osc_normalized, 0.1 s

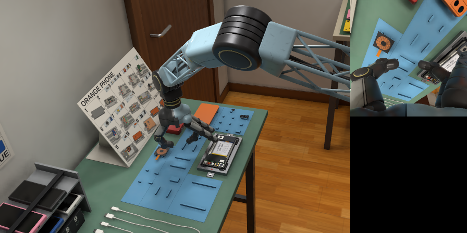R 826 -179 52, -4 2 -100, -87 -49 3, 45, tips 0 -35 158, 30 124 157, 0 33 160, -30 125 157. Camera 310 883 1034, 36 -73 -59, -93 -36 -12

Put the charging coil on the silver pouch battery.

[0.120, 0.011, -0.010, 0.020, -0.009, -0.208, 0.41, 0.000, 0.000, 0.000, 0.000, 0.000, 0.000, 0.000, 0.000, 0.000, 0.000, 0.000, 0.000]
